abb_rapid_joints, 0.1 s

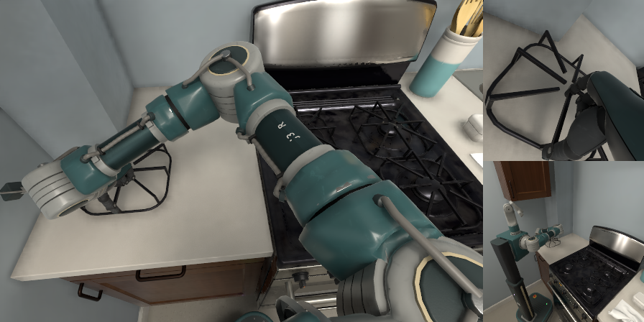R joints 90 9 -107 98 53 -92 120, 531 70 50, 3 -2 -100, 90 -44 3, 56, tips 15 -2 125, 14 95 125, 6 45 63, -10 43 56, -22 42 51. Torso joints 756. Base. Head -31 52. Camera 120 -40 556, 53 -31 -79, -51 -86 0
MoveAbsJ [90.3,8.9,-107.2,98.2,53.2,-92.1,120.3], vmax, fine, tool0;
g_MoveTo 56.5;
Set_thumb [14.7,-1.7,124.6];
Set_index [14.4,94.8,124.9];
Set_middle [6.4,44.9,63.1];
Set_ring [-10.3,43.0,55.6];
Set_little [-21.9,41.7,50.8];
Set_torso [755.9];
Set_base [0.0,0.0,0.0];
Set_head [-30.7,52.0];

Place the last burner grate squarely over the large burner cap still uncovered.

MoveAbsJ [92.0,9.3,-105.7,99.3,54.4,-93.8,119.6], vmax, fine, tool0;
g_MoveTo 41.1;
Set_thumb [17.7,48.2,118.4];
Set_index [19.0,46.3,117.6];
Set_middle [6.4,44.9,63.0];
Set_ring [-10.6,43.5,55.3];
Set_little [-21.5,41.7,50.7];
